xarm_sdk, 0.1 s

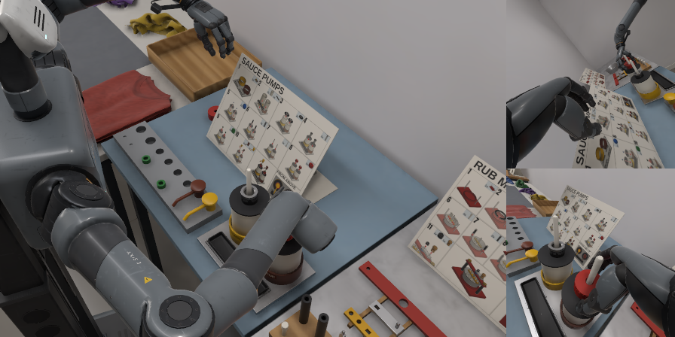R 491 -188 1045, -27 26 -93, 69 72 0, 70, tips 17 3 124, 27 90 125, 6 90 125, -13 40 66. L 496 315 1204, 18 -32 -93, -46 81 -37, 34, tips 16 -21 124, 26 -72 125, 6 -72 125, -13 -40 66. Base. Camera 195 -784 1967, 23 63 -74, 94 -35 0
right.set_servo_cartesian([490.7, -187.8, 1045.2, 180.0, -21.8, 136.5])
right.set_gripper_position(622)
right.move_thumb(16.8, 2.9, 123.6)
right.move_index(27.5, 89.7, 124.7)
right.move_middle(5.6, 89.7, 124.7)
right.move_ring(-13.1, 40.4, 66.4)
left.set_servo_cartesian([495.5, 315.0, 1203.7, -158.2, 0.1, -150.3])
left.set_gripper_position(303)
left.move_thumb(16.5, -21.3, 123.6)
left.move_index(25.8, -71.7, 124.7)
left.move_middle(5.6, -72.3, 124.6)
left.move_ring(-13.1, -40.3, 66.2)
base.move(0.0, 0.0, 0.0)

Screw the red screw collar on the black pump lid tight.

right.set_servo_cartesian([490.5, -187.8, 1045.2, 180.1, -22.3, 145.4])
right.set_gripper_position(625)
right.move_thumb(16.9, 2.1, 123.5)
right.move_index(27.6, 90.3, 124.7)
right.move_middle(5.6, 89.8, 124.7)
right.move_ring(-13.2, 40.4, 66.5)
left.set_servo_cartesian([495.6, 315.2, 1203.6, -158.2, 0.0, -150.4])
left.move_thumb(16.6, -20.6, 123.6)
left.move_index(25.9, -72.2, 124.8)
left.move_middle(5.6, -72.4, 124.6)
left.move_ring(-13.3, -40.5, 66.2)
base.move(0.2, 0.0, 0.0)
